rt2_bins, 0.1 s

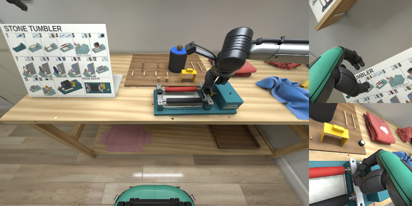R 531 -219 82, 0 0 -100, 83 -56 0, 0, tips 27 43 120, 22 53 124, 8 58 126, -10 43 56, -22 41 51. L 576 336 351, 48 9 -87, -86 -15 -49, 38, tips 15 -20 125, 24 -73 125, 6 -73 125, -10 -40 66, -21 -39 59. Base. Head 0 34. Camera 203 1 373, 65 0 -76, 0 -100 0

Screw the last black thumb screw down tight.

0 128 128 131 128 128 128 254 128 128 128 128 128 128 128 128 128 128 128 128 128 128 128 128 128 128 128 128 128 154 128 128 128 128 128 128 128 128 128 128 128 128 128 128 128 128 128 128 128 128
